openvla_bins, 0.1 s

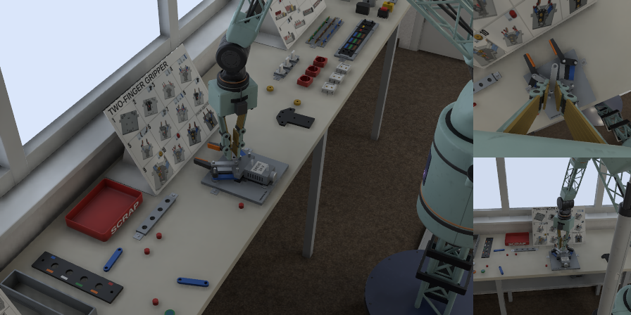R -14 -22 1896, -2 77 63, 89 -27 36, 15. Base. Camera 2105, 0 -76 -65

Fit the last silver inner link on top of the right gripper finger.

132 124 133 127 125 125 1 128 128 128
